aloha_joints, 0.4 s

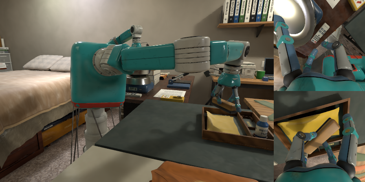R joints 67 82 -56 91 102 -88 33, 484 -429 889, 2 14 -99, 99 -15 -1, 24, tips 0 -18 123, 76 0 122, 0 20 123, -85 0 118. L joints 94 76 -52 125 -61 103 33, 336 248 1026, 0 0 -100, 73 -69 0, 18, tips 0 16 123, 94 0 110, 0 -16 123, -93 0 111. Torso joints 332. Base. Camera -96 -948 1095, 33 91 -23, 94 -34 0
[1.645, 1.330, -0.909, 2.190, -1.067, 1.804, 0.569, 0.14, 0.000, 0.016, 0.123, 0.094, 0.000, 0.110, 0.000, -0.016, 0.123, -0.093, 0.000, 0.111, 1.173, 1.433, -0.972, 1.586, 1.775, -1.542, 0.584, 0.19, 0.000, -0.018, 0.123, 0.076, 0.000, 0.122, 0.000, 0.020, 0.123, -0.085, 0.000, 0.118, 0.332, 0.000, 0.000, 0.000]

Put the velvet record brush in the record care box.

[1.645, 1.330, -0.909, 2.190, -1.067, 1.804, 0.569, 0.15, 0.000, 0.016, 0.123, 0.097, 0.000, 0.108, 0.000, -0.016, 0.123, -0.096, 0.000, 0.108, 1.235, 1.309, -0.993, 1.360, 1.709, -1.558, 0.725, 0.07, 0.000, -0.001, 0.113, 0.076, 0.000, 0.122, 0.000, -0.003, 0.111, -0.085, 0.000, 0.118, 0.332, 0.000, 0.000, 0.000]
